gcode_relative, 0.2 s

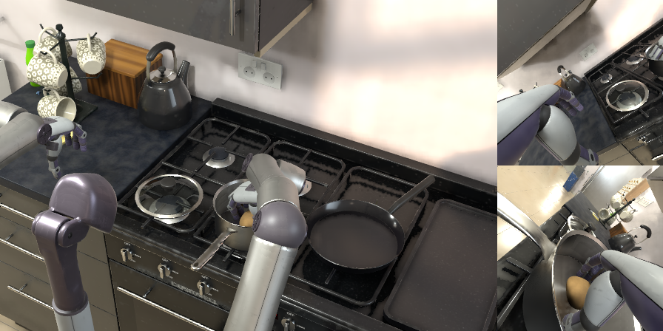R 590 -228 63, 17 -12 -98, 57 82 0, 73, tips 17 7 137, 27 96 138, 5 96 138, -16 97 134. L 568 210 243, 13 -5 -99, -94 32 -14, 79, tips 16 -3 137, 27 -99 138, 5 -99 138, -16 -100 134. Camera -685 -311 1272, 78 6 -63, 9 -100 2

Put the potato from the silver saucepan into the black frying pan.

T1 G91 G1 X0.0 Y0.0 Z0.0 A0.0 B0.0 C0.0 S63.9
T1 M100 (thumb) -0.1 2.7 0.0
T1 M100 (index) 0.1 -1.5 0.0
T1 M100 (middle) 0.0 -2.5 0.0
T1 M100 (ring) 0.1 -2.4 0.0
T2 G91 G1 X0.0 Y0.0 Z0.0 A0.0 B0.0 C0.0 S79.7
